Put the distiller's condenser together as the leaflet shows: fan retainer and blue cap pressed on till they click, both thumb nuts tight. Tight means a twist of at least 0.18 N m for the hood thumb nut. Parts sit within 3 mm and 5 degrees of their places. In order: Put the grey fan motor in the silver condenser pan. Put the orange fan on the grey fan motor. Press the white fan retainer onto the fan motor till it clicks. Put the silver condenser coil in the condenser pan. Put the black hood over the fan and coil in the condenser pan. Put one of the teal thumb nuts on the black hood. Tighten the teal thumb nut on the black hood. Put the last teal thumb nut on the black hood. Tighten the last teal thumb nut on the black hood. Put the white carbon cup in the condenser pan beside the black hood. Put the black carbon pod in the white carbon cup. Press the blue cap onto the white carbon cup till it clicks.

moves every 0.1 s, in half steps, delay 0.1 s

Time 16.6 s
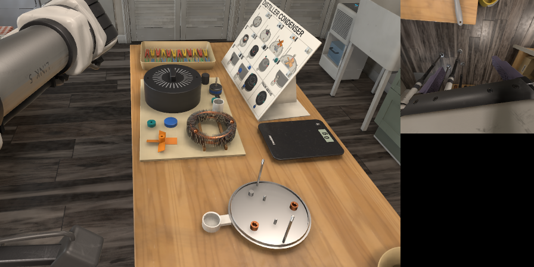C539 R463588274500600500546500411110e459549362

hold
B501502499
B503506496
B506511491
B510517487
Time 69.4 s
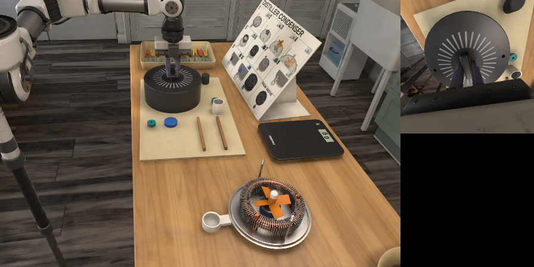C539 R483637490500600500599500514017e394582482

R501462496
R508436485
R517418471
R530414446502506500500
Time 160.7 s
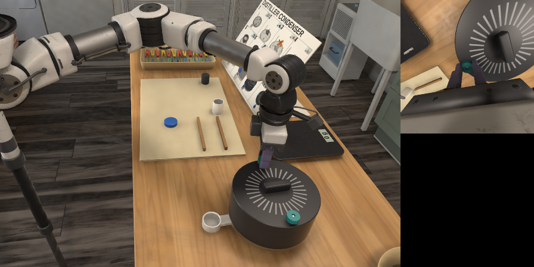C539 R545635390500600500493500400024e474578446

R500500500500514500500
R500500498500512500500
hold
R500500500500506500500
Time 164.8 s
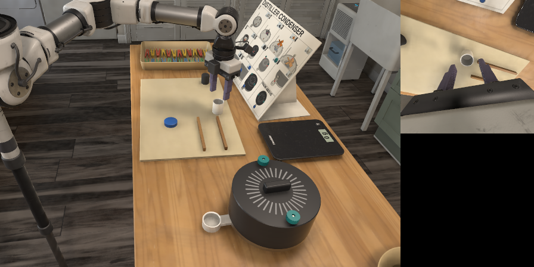C539 R522640471500600500564500423052e432581477

R500538500e504526501
R500544500
R500542500
R500530500
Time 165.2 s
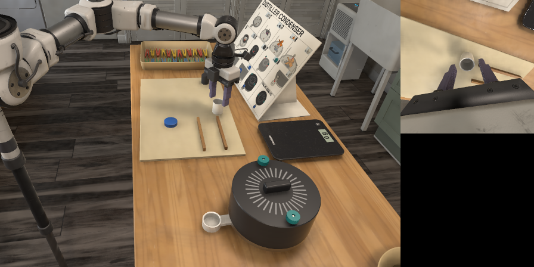C539 R522648471500600500564500423052e432585477

R500516498
R500506500
hold
R500500500500500500460
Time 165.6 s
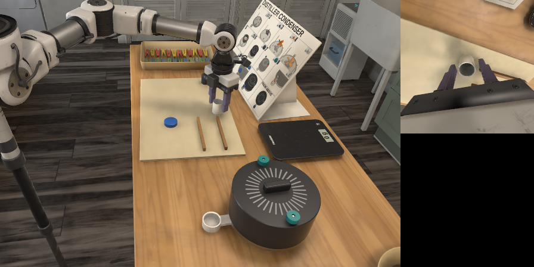C539 R522652471500600500564500423052e432587477

R500500500500500500460
R500500500500500500460
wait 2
R500500500500500500462
hold
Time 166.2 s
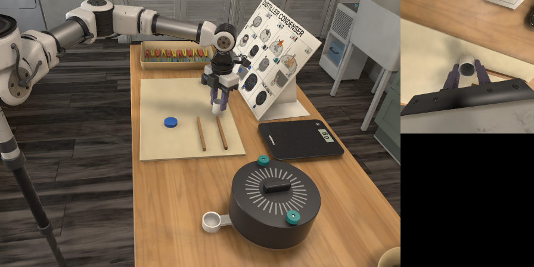C539 R522652471500600500564500423035e432587477

hold
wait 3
R500484498
R499464496
R499440485
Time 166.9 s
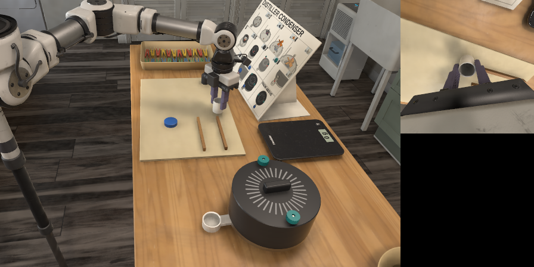C539 R522649471500600500564500423034e432587477

R499424471
R497416446
R493418418
R492434397
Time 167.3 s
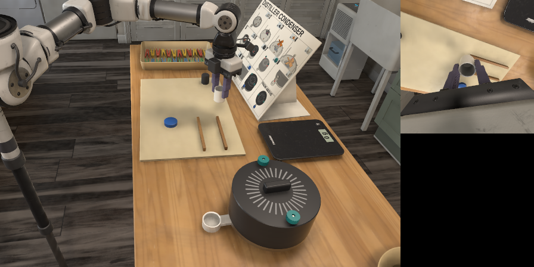C539 R521633462500600500564500423034e432579477

R493450387500498500500
R492466381
R491476376
R492486374500498502500
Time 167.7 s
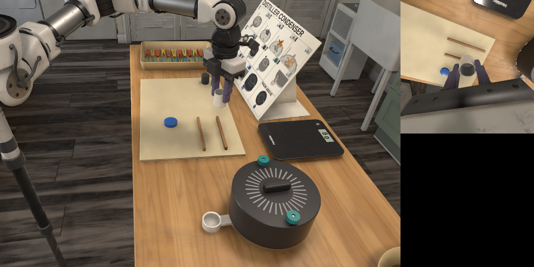C539 R520623437501600500565500424034e436571474

R492492374
R492498374498498500500
R489502376
R489506376
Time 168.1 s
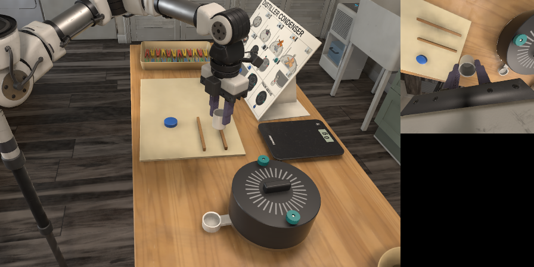C539 R518622410500600500566500425034e447568468

R492512374500498500500
R491520376
R493528379
R493542385
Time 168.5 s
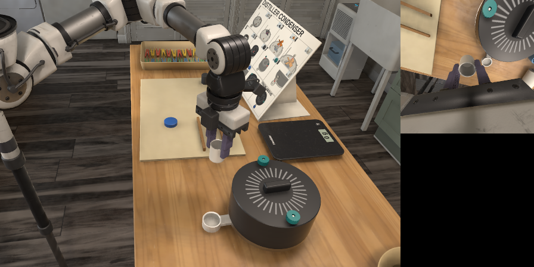C539 R516625383500600501567501426034e461567457

R492556397498498500500
R494566424
R495566453
R498552477
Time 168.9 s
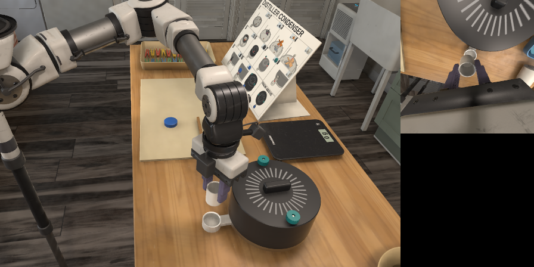C539 R515638363500600500568500426034e474571444

R500536492
R500518498
hold
hold
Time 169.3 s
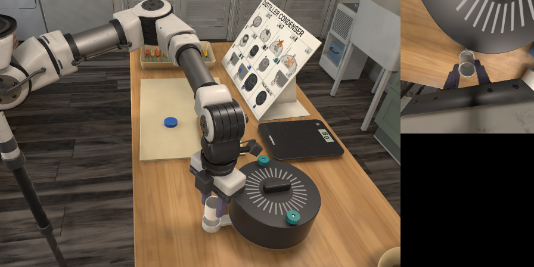C539 R515644361500600500568500426034e476575442

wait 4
R500502500
R500506502
R500510502
R500512500
R500512500
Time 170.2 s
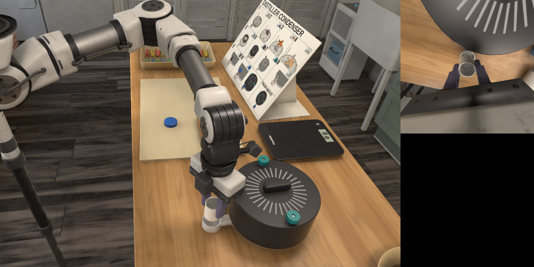C539 R515646362500600500568500426034e476576442

R500512500
R500512502
R500512500
R500510500
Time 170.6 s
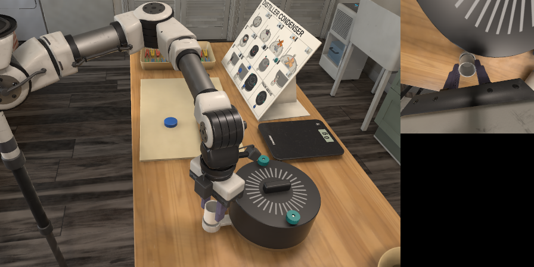C539 R515649362500600500568500426034e477577442

R500510500
R500512500
R500512500
R500512500
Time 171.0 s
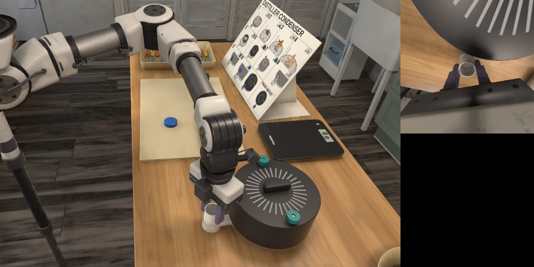C539 R515651362501600500568500426034e477578442

R500512500
R500508500
hold
hold
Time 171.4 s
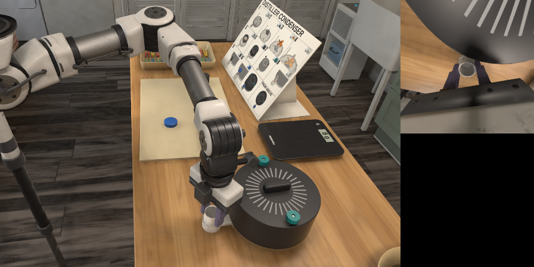C539 R515653362501600500568500426034e477579442

R500500500500500500514
hold
hold
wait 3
R500484500
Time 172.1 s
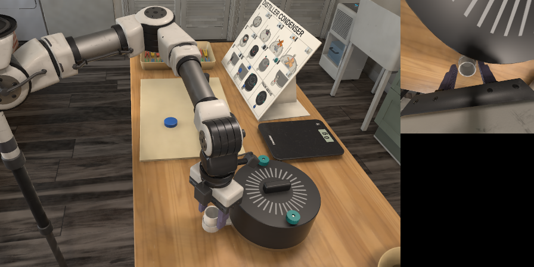C539 R515653362501600500568500426048e477579442

R500462502
R501436504
R501418515
R500412543
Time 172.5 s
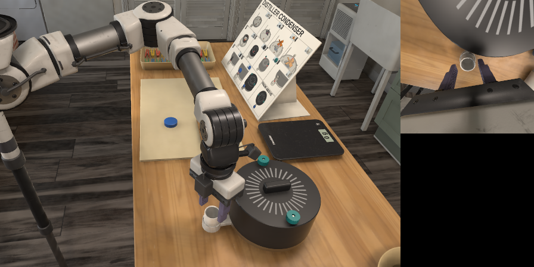C539 R515645362501600500568499426048e476575443

R498420576500498502503
R497444602500496502500
R499468619500494500500
R500488626502492500500
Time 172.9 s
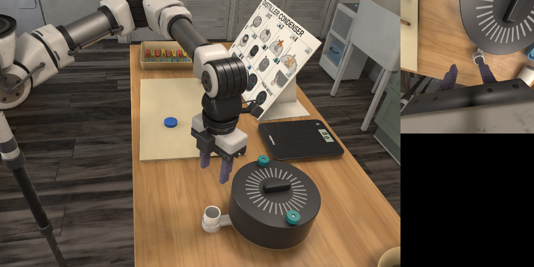C539 R515629377500600499569499427048e466568453

R497496627502490500494
R497500627500490500500
R499502628500490500500
R499502628502490500500
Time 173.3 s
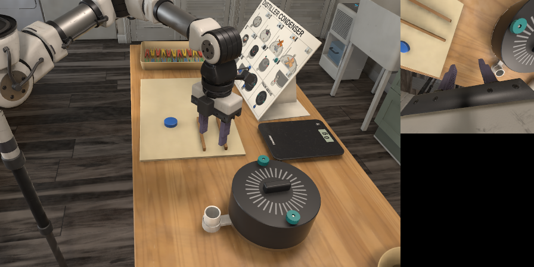C539 R514627404501600500573499432046e449568467

R497500629502490500500
R497500627500488500500
R499500628500488500500
R499502628502490500500
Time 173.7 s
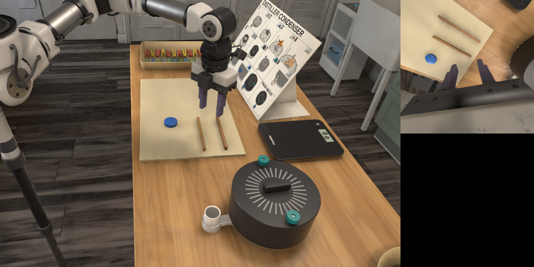C539 R513627432500600499578499438045e434570475

R497502627502490500500
R497502627500490500500
R499502630500490500500
R499504630502488500500
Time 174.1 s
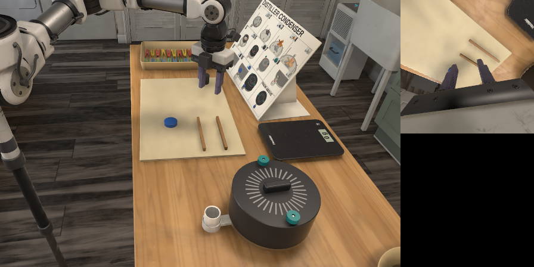C539 R513627460500600499583499444045e425572478

R499506628502488500500
R497510627502490500500
R498516625502492500500
R500524624
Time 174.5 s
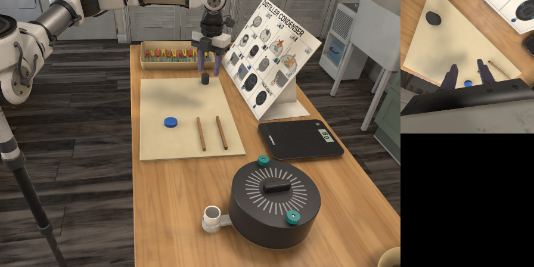C539 R512629487500600499587500451045e423574479

R500530617502496499500
R499540597
R501546572
R503542540502500500500
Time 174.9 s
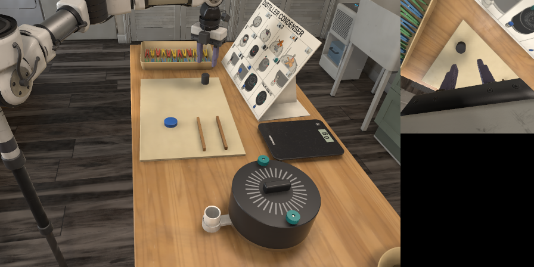C539 R511635512500600499589500454045e428579478

R502532515
R503516503
hold
hold
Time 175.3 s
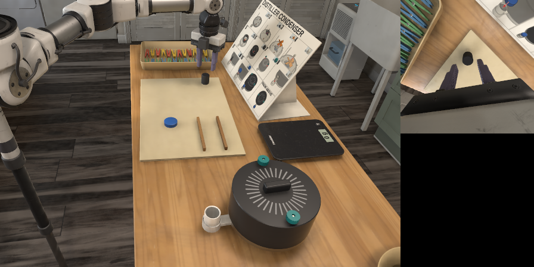C539 R511642518500600500589500454045e431583478

hold
hold
R500514498
R501530496
R501540496
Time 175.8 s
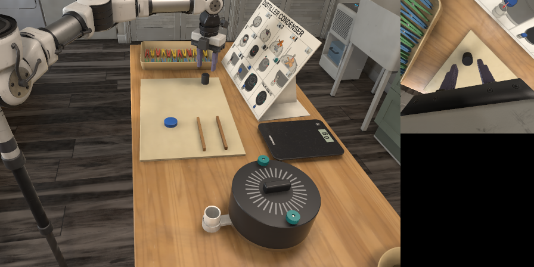C539 R511643518500600500589500454045e431584478

R500536498
R500522498
hold
hold
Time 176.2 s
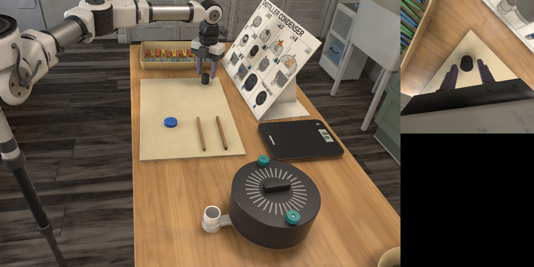C539 R512650517500600500589500454045e431587478

R500500502500500500460
R500500502500500500460
R500500500500500500460
hold
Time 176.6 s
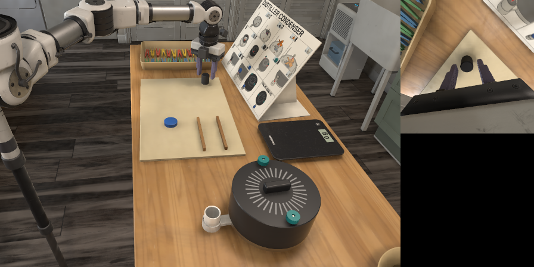C539 R511650517500600500589500454042e431587478

R500500500500500500466
hold
hold
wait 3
R500482498
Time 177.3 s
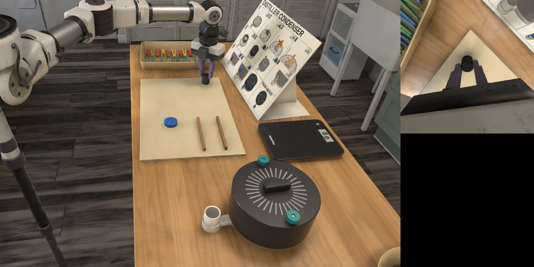C539 R511650517500600500589500454027e431587478

R499464496
R499440485
R499424469
R502418441
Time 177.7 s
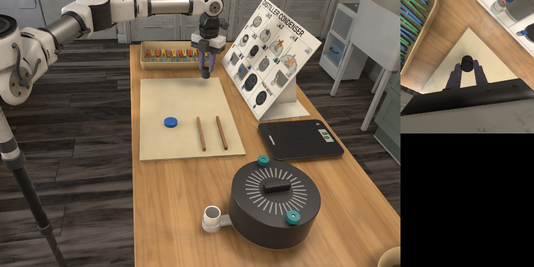C539 R511640515500600500589500454027e429583478

R502422416498502500500
R501436395498504500500
R502450385498506500500
R501466379500508502500
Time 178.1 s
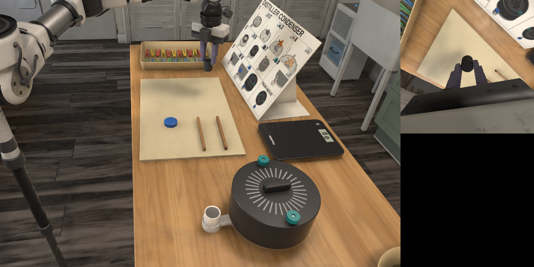C539 R512625496501600501588500452027e424574478

R502476375498510501500
R503484373498512500500
R503490373498512500500
R503496373498510501500
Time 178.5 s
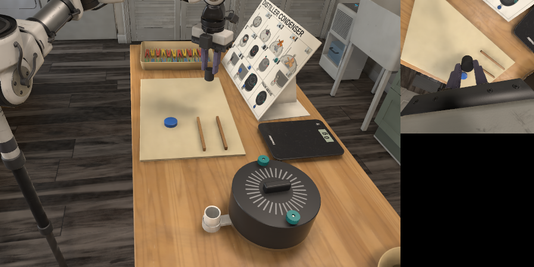C539 R512620469501600501584500446027e423569478

R503498371498510501500
R503500371498510500500
R503500373500510500500
R502500375500512500500
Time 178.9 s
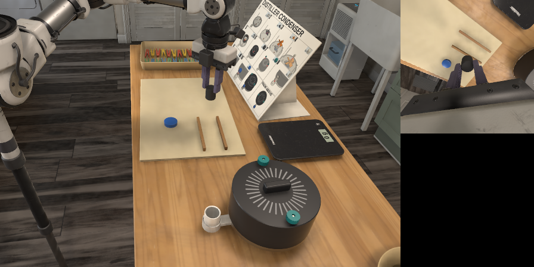C539 R513620442500600500580500440027e429567476

R502500375498512500500
R503500373498510500500
R503500373498510500500
R501504372500512500500
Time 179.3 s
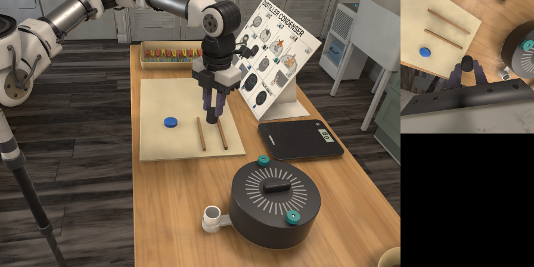C539 R514620414500600500575500433027e441565470

R502508375500512500500
R502512375500510500500
R502516377498508500500
R501524379
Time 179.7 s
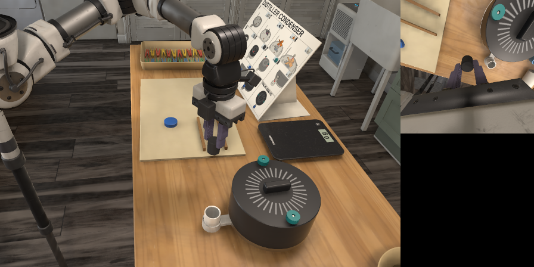C539 R514622387500600501569500428027e457563459

R501534387498504500500
R500544407
R500548434
R501542463500500500500
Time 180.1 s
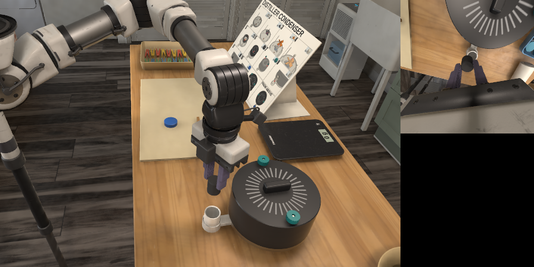C539 R515630365500600500567500426027e472566445

R499532485
R501516496
hold
hold
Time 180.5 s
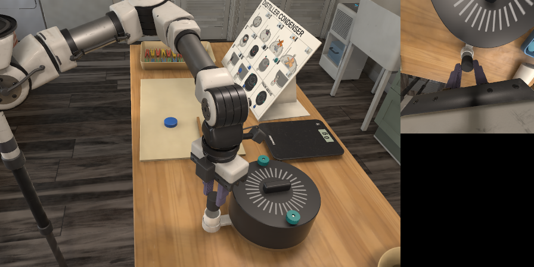C539 R515636361500600500567500426027e475569442

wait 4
R500502500
R500508502
R500510502
R500510500
R500510500
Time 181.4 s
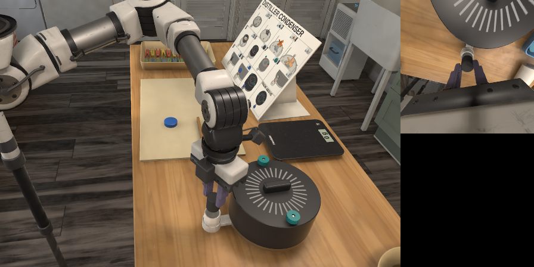C539 R515637362500600500567500426027e475569442

R500512500
R500512502
R500510500
R500510500
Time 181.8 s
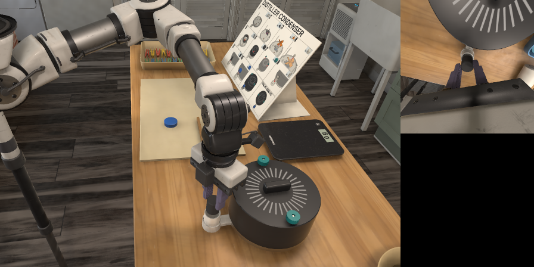C539 R515639362500600500567500426027e475571442

R500510500
R500512500
R500510500
R500510500
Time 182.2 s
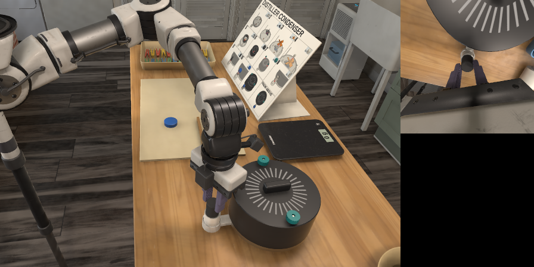C539 R515642362500600500567500426027e476572442

R500510500
R500512500
R500512500
R500510500
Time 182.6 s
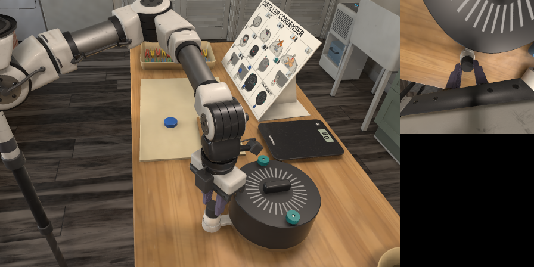C539 R515644362500600500567500426027e476573442

R500510500
R500510500
R500512500
R500508500
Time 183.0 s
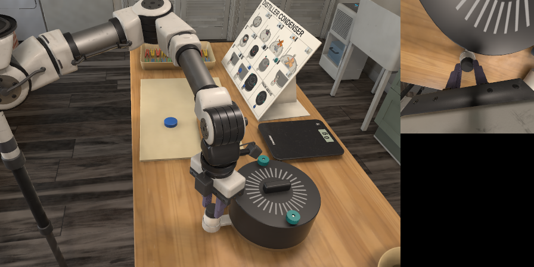C539 R515646362500600500567500426027e476574442

hold
hold
R500500500500500500514
hold
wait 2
